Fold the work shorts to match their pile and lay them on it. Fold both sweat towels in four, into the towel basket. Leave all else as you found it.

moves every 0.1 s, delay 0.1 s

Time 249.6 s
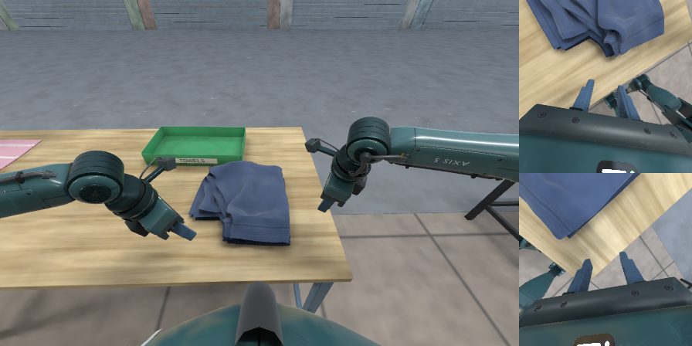C542 R541602336495597525544480587050e611540289 L457604314531593520573490432040e374547271 E500542

R487505486505492501500 L514504503510510505500
R488505487505493501500 L514504503510510506500
R488505487506493501500 L514504502510511506500
R487505486506492501496 L514503503510511505500
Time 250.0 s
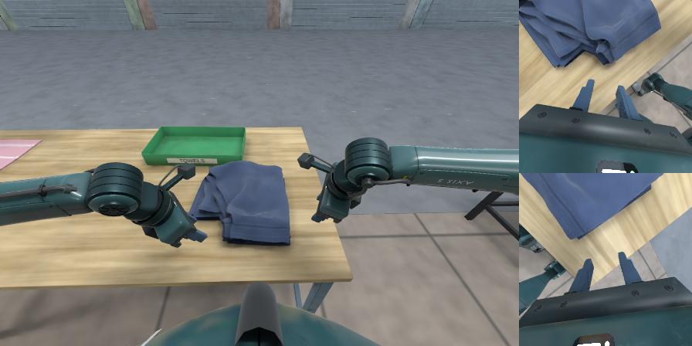C542 R536604330490594532535473590046e611542289 L463605316527592529561507421040e378549277 E500542

R487505486505492501500 L514503503510511505500
R487505487505492500500 L515504503509510505500e512502515
R486508488506493500500 L515506503510510506500e514503516
R485512490506493500500e494508506 L515509503510510506500
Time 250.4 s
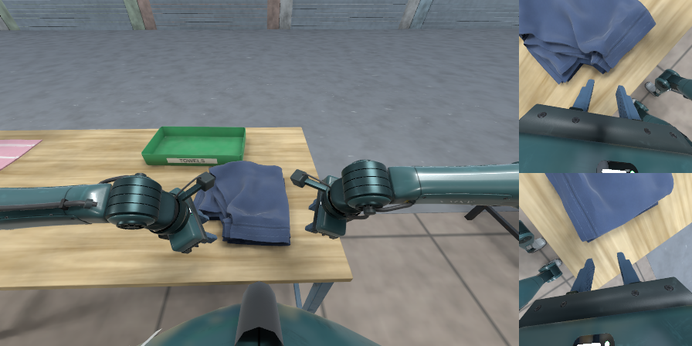C542 R530606325486591539525465590042e611545289 L469607317525589537547523415040e382551283 E500542

R485516493506494500500e490509508 L514513503509510507500
R484519495506494499497 L514517504509510508500
R483522496507495499500 L514520504509510508500
R483524497507495499500 L514521504509510508497
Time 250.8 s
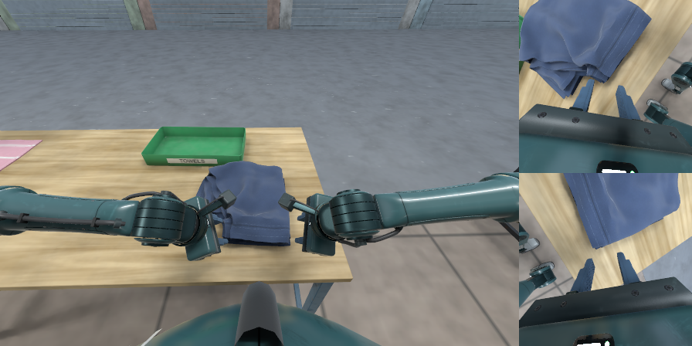C542 R524613321482587546516457589041e606549293 L475612319522586546531539413040e389554290 E500542

R483524498507495498500 L514521503509509508500
R483523498507495498500 L514520504509509507500
R486519498505496499500 L512516503507508506500
R490514498504497500500 L508511502505505504500
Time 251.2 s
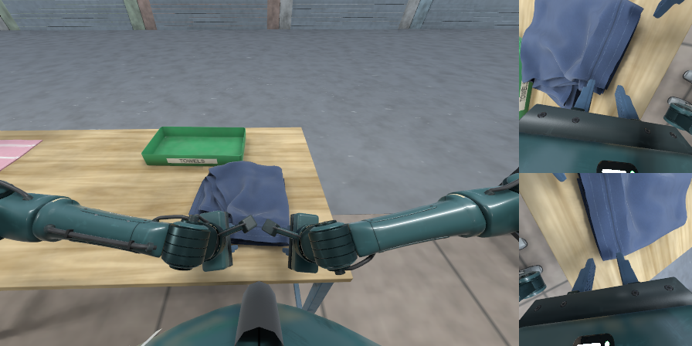C542 R516623320481583553508447585039e599558296 L481621320520582554513552416037e398560295 E500542

R495507499502498500500 L504506501503503502500
L501502500501501501500
L500500500
R500500500
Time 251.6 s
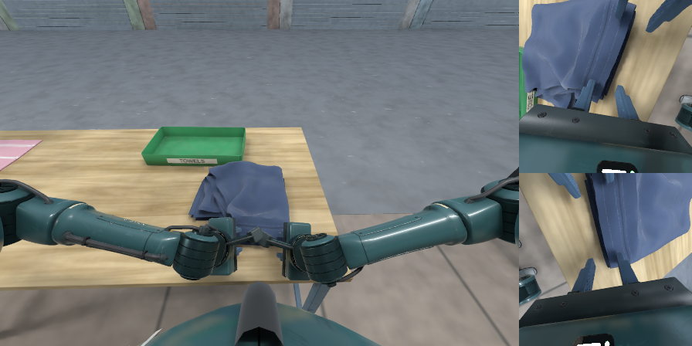C542 R514627320480581555505445583039e596562297 L484624321519580557507557418037e401562296 E500542

hold
R500501501 L500501501
R500502502 L500503502
R500503504 L500504503
R500504505 L500504503
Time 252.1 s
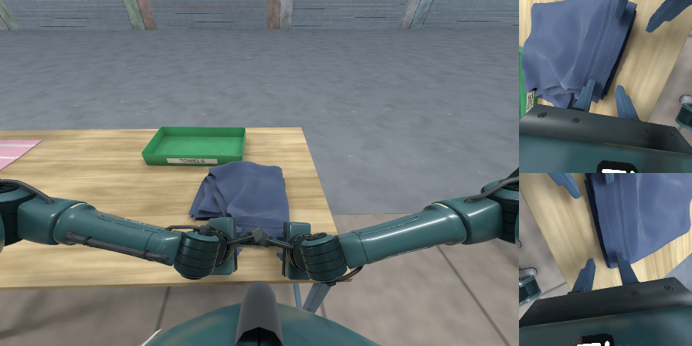C542 R514627320480581555505445583039e596562297 L484625321519580557507557418037e401563296 E500542

R500503505 L500504504
R500502505 L500504505
R500501506 L500503505
R500501506 L500502505
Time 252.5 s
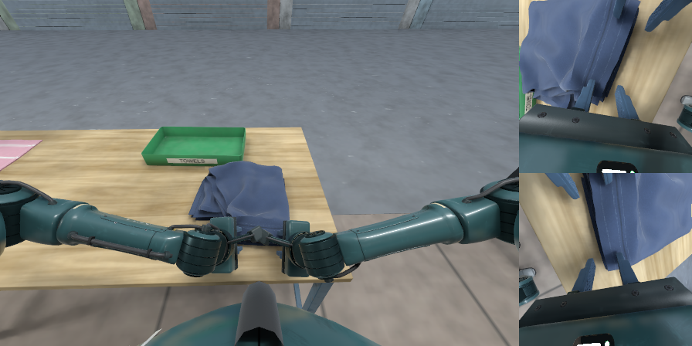C542 R514628322480581555505445583039e596562297 L484626323519580557507557418037e401563296 E500542

R500501506e498496503 L500501506
R500500505 L500500506
R500500506 L500500506
R500500506 L500499506e501495502
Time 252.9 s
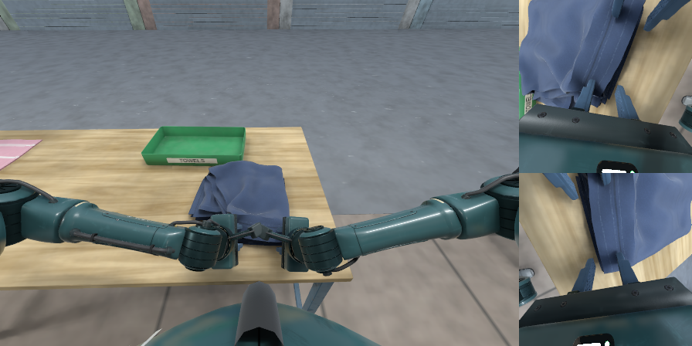C542 R514628325480581555505445583039e596560298 L484627325519580557507557418037e401563296 E500542

R500500505 L500500506
R500500504 L500501505
L500501502
R500500501
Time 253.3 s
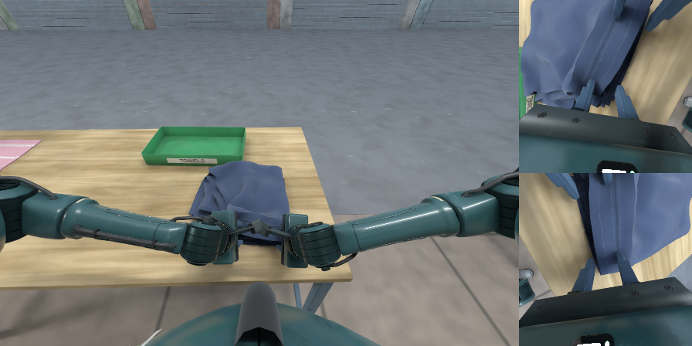C542 R514629327480581555505445583039e596560298 L484627328519580557507557418037e401562297 E500542

hold
hold
R500500501501500499495 L500501501500500500496
R499500501501500499491 L500502502500500500492
R499501500500500500500 L500502502
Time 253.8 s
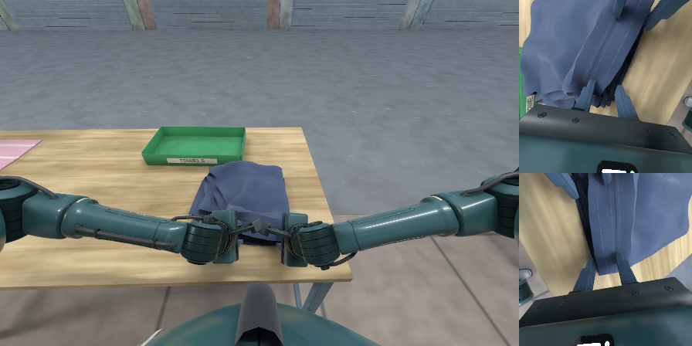C542 R514628327480581556505444583032e595560298 L484627328519580557507557418032e402562297 E500542

hold
R500500500
R500500500500500500495 L500501501500500499496
hold
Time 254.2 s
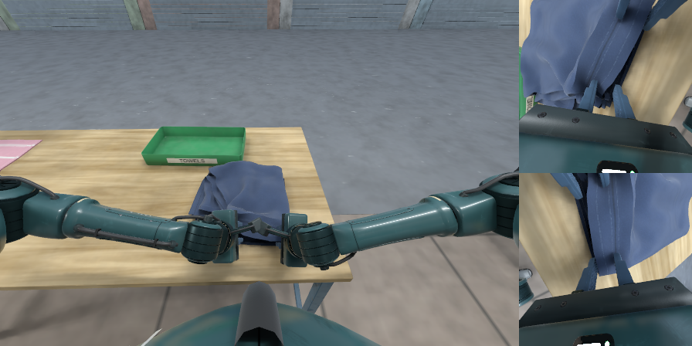C542 R513629327480581556505444583026e595560298 L484627328519580557507557418026e402562297 E500542

hold
L500500500
R500500501
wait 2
R500500500
R500500500500500500496 L500500501500500500495
hold
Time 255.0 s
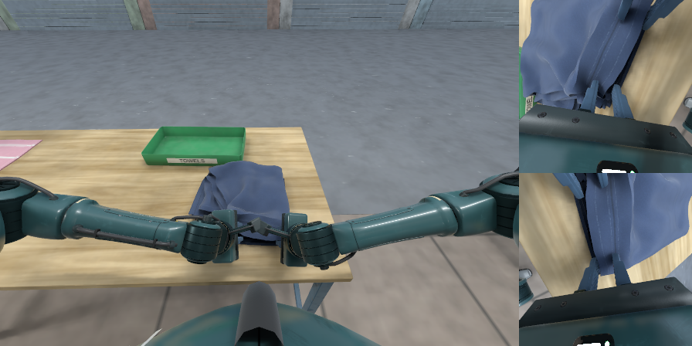C542 R513629328480581556505444583025e595560298 L484627329520580557507557418025e401562297 E500542

hold
hold
hold
hold
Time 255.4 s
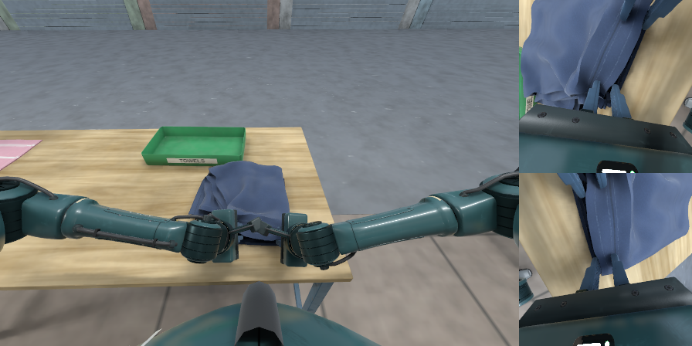C542 R514629328480581556505444583021e595560298 L484627329520580557507557418020e401562297 E500542

R500500500500500500495 L500501501500500500496
hold
R500500501
hold
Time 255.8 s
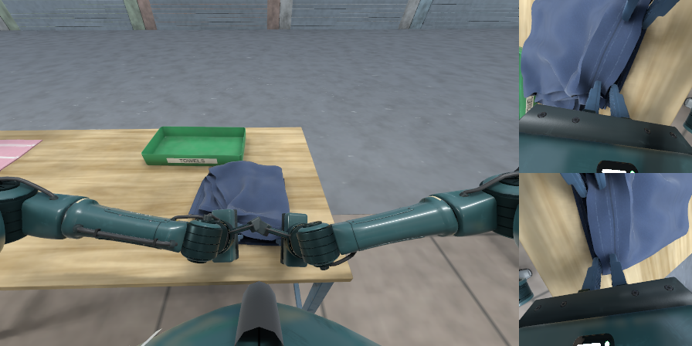C542 R513628327480581556505444583017e595560298 L484627329520579557507557418017e401562297 E500542

R500501501500500500495 L500500500500500501496
hold
R500501500 L500500501500500500497
hold
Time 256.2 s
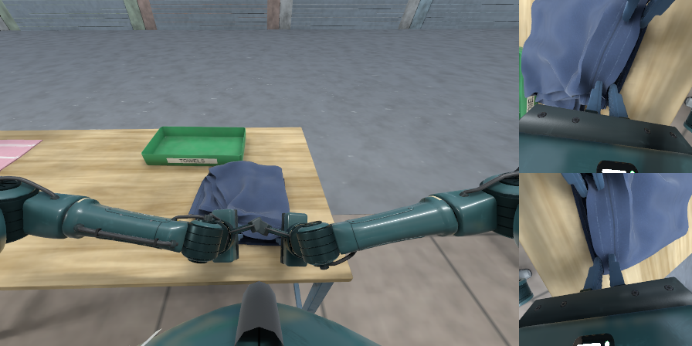C542 R513628328480581556505444583013e595560298 L484627329519580557507557418011e402562297 E500542

hold
R500501501500500500497 L500500500500500500497
R500501501500500500505
L500500501
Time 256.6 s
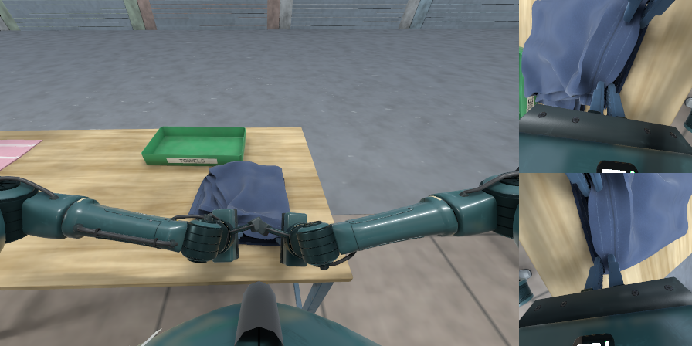C542 R513628328480580556505444583009e595560298 L484627329519579558507557418007e401562297 E500542

hold
R501502501500500500504 L500501501499500500497
hold
L500501501
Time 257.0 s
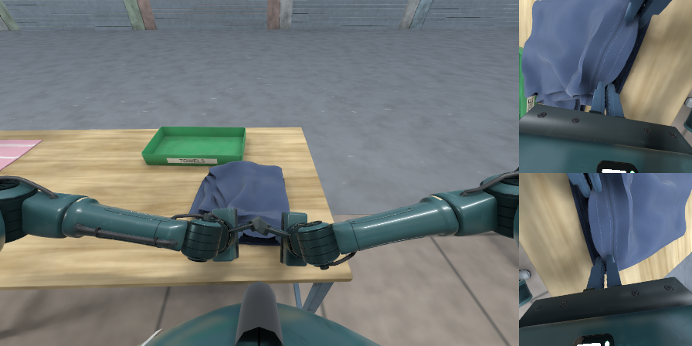C542 R513628328480580556505443582006e595560298 L484627329520580557507557418005e401562297 E500542

hold
R501503500499501499490
hold
L500500501
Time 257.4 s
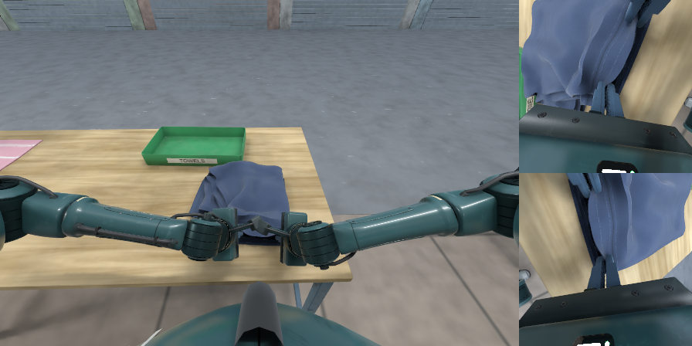C542 R513628328480580557505443582005e595560298 L484627329520580557507557418005e401561297 E500542

hold
hold
hold
R502499503498500500500 L499496502
R502493506 L499490505
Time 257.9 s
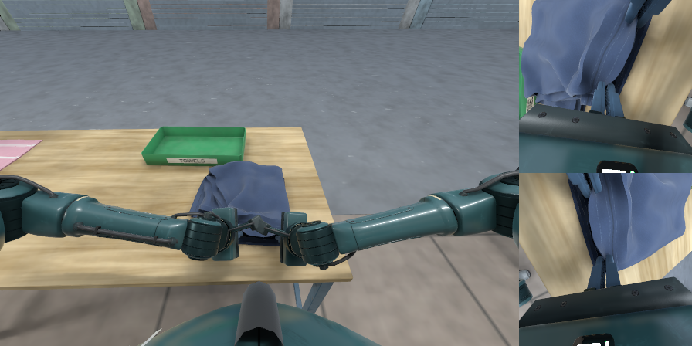C542 R513628328480580557505443582005e595560299 L484627329520580557507557418005e401561297 E500542

R502485511 L499483509
R501479514499500500500 L499478512501499500500
R501476517 L499477514
R501477518 L500478517
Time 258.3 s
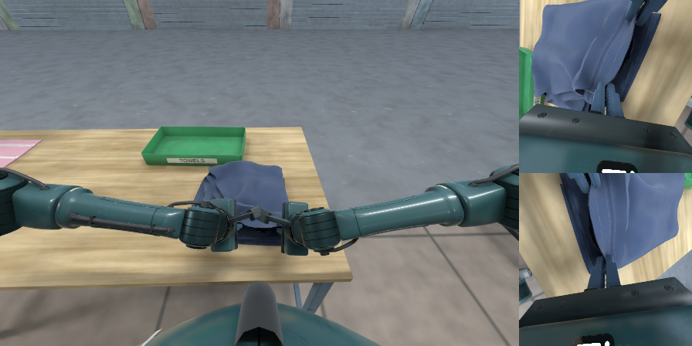C542 R514622332480581555505445583004e596555299 L483620332519580557507557418005e400557297 E500542

R501478520 L500478519
R500479520501500500500 L500479519e501482504
R500479520e498483503 L499480519
R500480520 L499480519
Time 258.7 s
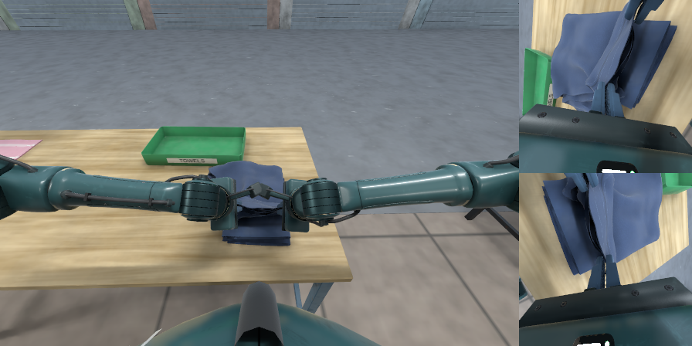C542 R514612340480581555505445584004e597549300 L483611340519580557508557418005e400551299 E500542

R500480521501500500500 L500479519
R500480521 L500479520
R500479521 L500479520
R500479520 L500479519
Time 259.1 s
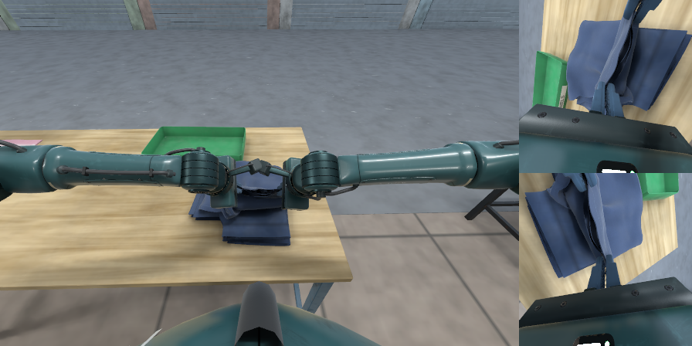C542 R514604348480581555505445583004e596543301 L483603348519580557507557418005e401545300 E500542

R500479520501500500500 L500479519
R500479520 L500479520
R500480521 L500480520
R500480521 L499480521
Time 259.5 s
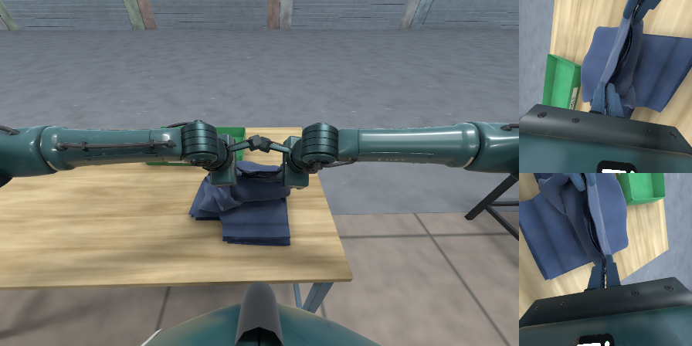C542 R514595357480581556505444583004e595539301 L483594356519580557507557418005e402541301 E500542

R500480522 L499480521
R500480521501500500500 L499480521501500501500
R500481521 L500481521
R500481522 L500480522
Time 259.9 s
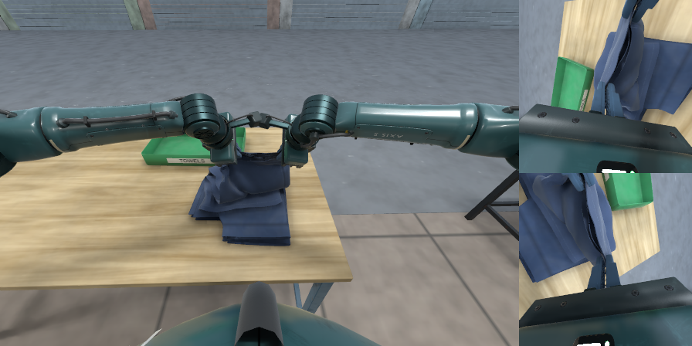C542 R514587366480581556505444583004e592535303 L483586365519580557507557418005e405537302 E500542

R500480522 L499480521
R499480521 L499480521
R500480522e488489504 L499479521e510489504
R500481522 L500480521e510489503
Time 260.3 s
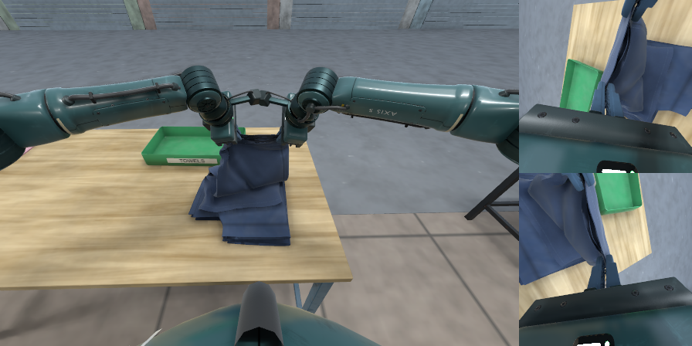C542 R514579375480581556505444583004e588532304 L482577374519580557507557418005e408534304 E500542

R500481522 L499481521
R500481521 L500481521
R500484517 L500484517
R501489512 L500488512
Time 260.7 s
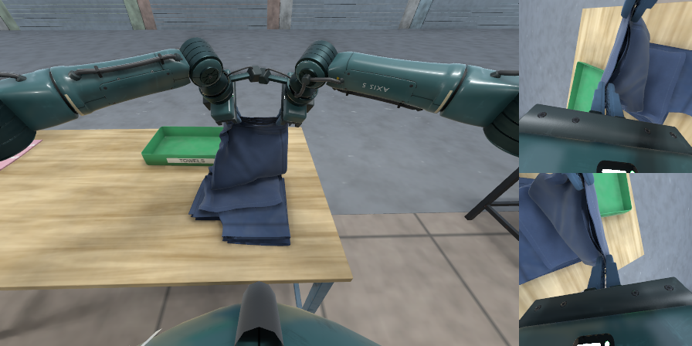C542 R514571384479581555505444583004e583529306 L482569383519580557507557418005e414530305 E500542

R500494506 L500493506
R500497502
hold
hold
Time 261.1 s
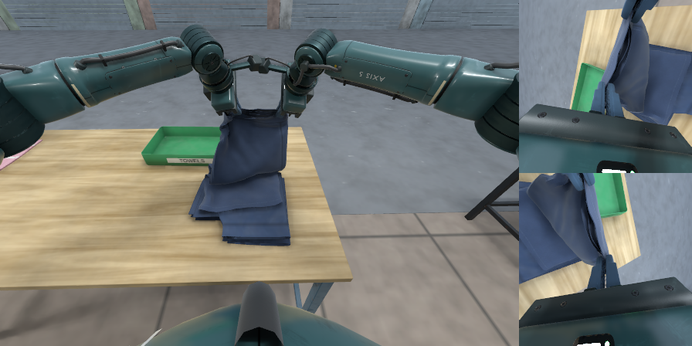C542 R514568387479581555505444583004e581528307 L482566386519580557507557418005e416529306 E500542

hold
hold
hold
hold
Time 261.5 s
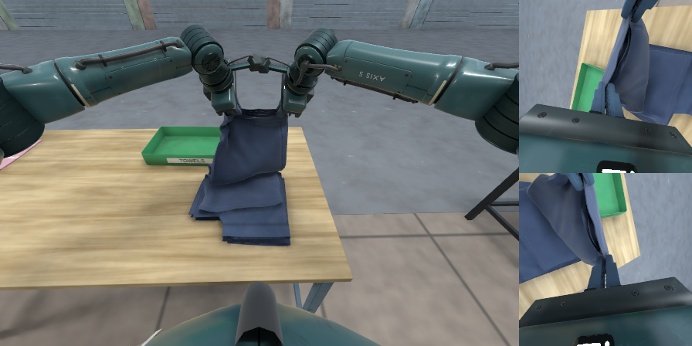C542 R514568387479581556505444583004e581528307 L482566386519580558507557418005e416529306 E500542

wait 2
R500494499501501499500 L500494499
R500486497502501499500 L500487497502500500500
R500477493504500500500 L500478494503500500500
R500472491504500500500 L499473492504499500500
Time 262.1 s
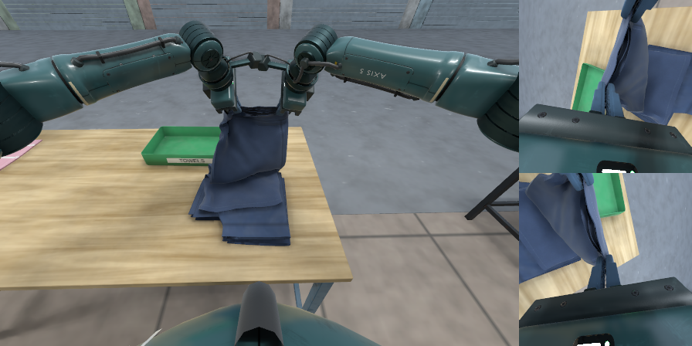C542 R514565387481580557506443582004e581526306 L482564386519579558507558419005e415528306 E500542

R500468490504501500500 L500470491504499500500
R500469491504501500500 L500471491504500500500e496484495
R500469491505500500500 L500471492504500500500
R501469490505500500500 L500471491503500500500
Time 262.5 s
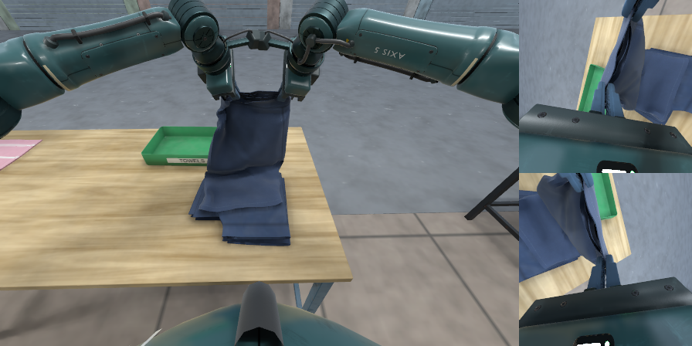C542 R514553383481576562506438578004e583521304 L482552382519576563507563422005e413523304 E500542

R500470488504501500500 L500472489503500500500
R500472486504501500500 L500473486503500500500
R500475483 L500475483503499500500
R501476480502500500500 L500476480503499500500
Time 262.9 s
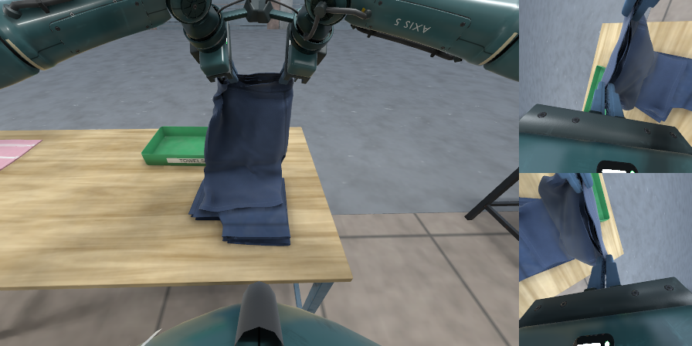C542 R514540378481572566507434575004e586515301 L482540378519573566508566425005e412518302 E500542

R501476478502500500500 L500477478
R501477476502500500500 L500477477502500500500
R500478476502501500500 L499478477e494486491
R500478477502501499500 L499478477502500500500e494485490
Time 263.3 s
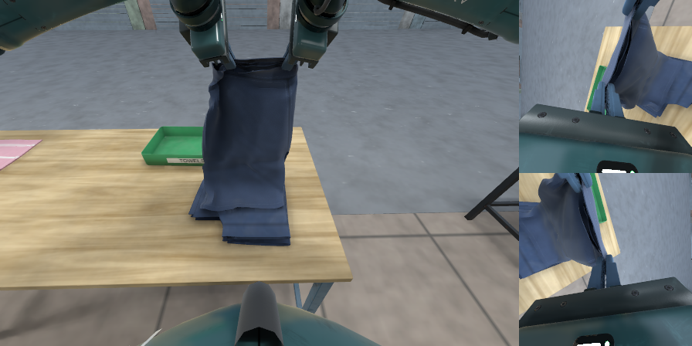C542 R514530369481570568507432573004e589511298 L482530369518570569508569428005e409513299 E500542

R501478477502500499500 L500478477
R501479477502500500500 L500478477502500500500
R501481476502500500500e506487489 L500480475
R500483474 L499483474502499500500
